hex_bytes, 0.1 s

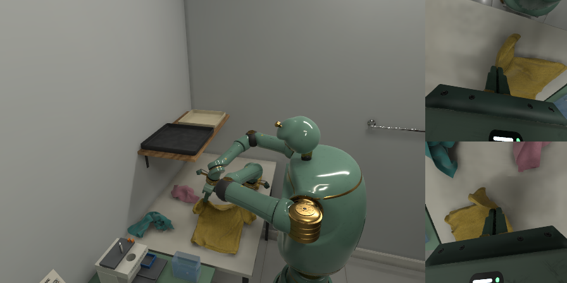R -66 893 1145, -29 95 5, 30 5 95, 3. L 142 896 1110, -16 99 7, -30 2 -95, 2. Base. Camera 1010, -1 43 90, 100 3 0

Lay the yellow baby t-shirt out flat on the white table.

8218247C8815831806FFF7EF8217BB800800800FD9800800800
